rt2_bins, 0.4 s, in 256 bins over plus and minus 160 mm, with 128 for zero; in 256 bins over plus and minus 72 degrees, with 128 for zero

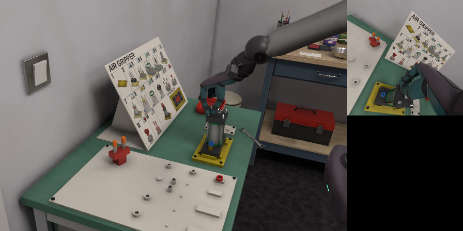R 513 -18 150, -1 0 -100, 97 -23 -1, 0, tips 15 39 124, 25 51 126, 6 55 124, -10 43 56, -22 42 51. Base. Camera 344 881 588, 27 -85 -46, -94 -33 6

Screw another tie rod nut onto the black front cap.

0 129 128 128 128 127 94 255 128 128 128 128 128 128 128 128 128 128 128 128 128 128 128 128 128 128
